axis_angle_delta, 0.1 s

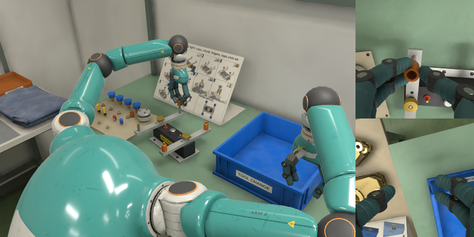R 368 -380 183, 0 0 -100, 15 99 0, 51, tips 0 -34 145, 12 34 147, -12 34 147. L 564 238 132, 2 3 -100, -13 -99 -3, 8, tips 0 12 145, 12 -12 146, -12 -14 146. Camera -286 -602 774, 60 61 -52, 69 -72 -4

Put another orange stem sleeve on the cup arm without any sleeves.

right position: 0.0 0.0 0.0; thumb: 0.0 0.0 0.0; index: 0.0 0.0 0.0; middle: 0.0 0.0 0.0
left position: 0.1 0.0 -1.7; gripper: 0.0; thumb: 0.0 -0.9 -0.4; index: 0.0 0.6 -0.2; middle: 0.0 0.9 -0.3
